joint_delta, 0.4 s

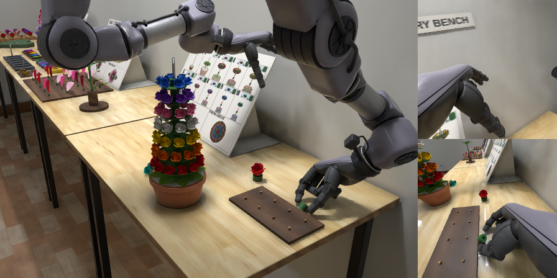R joints 27 -4 32 37 -80 -66, 361 -105 17, -60 9 -79, 33 93 -15, 17, tips 15 24 124, 22 69 125, 5 43 74, -11 40 66, -27 38 60. L joints -15 -7 117 43 -41 -30, 462 115 257, 45 -49 -75, -82 11 -56, 96, tips 15 12 123, 26 -105 124, 5 -106 125, -16 -106 122, -40 -102 103. Torso joints 587. Base. Camera -211 -575 468, 51 76 -39, 83 -56 0

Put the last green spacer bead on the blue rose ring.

R499500498500502498501t500500500i500500500m500500500r500500500l500500501 Lt500500500i500500500m500500500 B500500500
